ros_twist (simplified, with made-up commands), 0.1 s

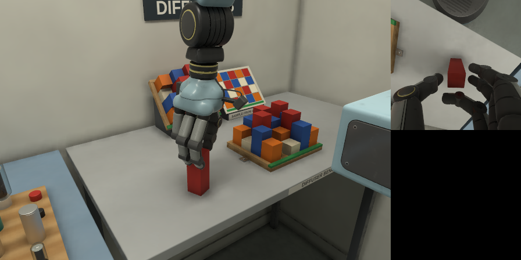R 522 178 974, 6 5 -100, -38 92 2, 57, tips 0 -41 176, 30 37 178, 0 39 179, -30 -17 149. Base. Camera 22 512 1286, 77 -50 -40, -55 -83 -2

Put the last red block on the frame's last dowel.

twist: {linear: {x: 0.000, y: 0.000, z: 0.000}, angular: {x: 0.00, y: 0.00, z: 0.00}}
gripper: {position: 0.052}
thumb: {thumb_x: 0.000, thumb_y: 0.048, thumb_z: 0.000}
index: {index_x: 0.000, index_y: 0.000, index_z: 0.000}
middle: {middle_x: 0.000, middle_y: -0.050, middle_z: -0.005}
ring: {ring_x: 0.000, ring_y: 0.000, ring_z: 0.000}
cmd_vel: {linear: {x: 0.000, y: 0.000}, angular: {z: 0.00}}
